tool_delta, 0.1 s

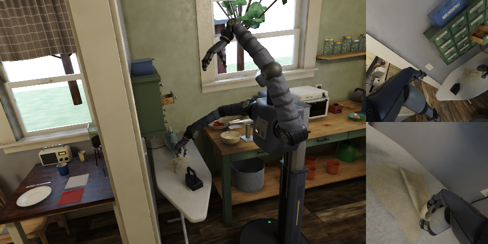R -103 892 1585, 0 100 0, -95 0 -30, 18, tips 15 24 124, 15 70 125, 7 44 75, -10 41 66, -21 39 60. L 152 189 1265, 0 100 0, 98 0 19, 96, tips 15 12 123, 21 -106 124, 4 -106 125, -13 -107 122, -28 -104 102. Camera 1794, -4 36 93, 99 10 0

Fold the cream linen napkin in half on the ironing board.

R500500492500500500499t500501500i500500500m499499500r500500500l500500500 L500500500
